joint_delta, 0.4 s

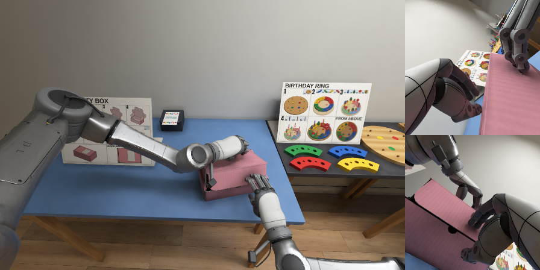R joints 20 57 -83 123 -75 -75 113, 462 -166 888, 84 14 -53, 52 9 85, 48, tips 13 19 134, 25 81 135, 7 85 136, -11 84 132. L joints 83 34 -110 104 -32 -37 104, 588 -137 930, 52 -34 -78, -23 83 -51, 15, tips 16 -35 134, 25 -66 135, 7 -66 135, -11 -67 131. Torso joints 717. Base. Head 0 41. Camera 138 -1 1424, 75 0 -66, 0 -100 0

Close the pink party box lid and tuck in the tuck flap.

R508495500482506505511501t500500500i501504501m500499500r500500500 L493498501495494502502503t500503500i500500500m500500500r500500500 T504 B500500500
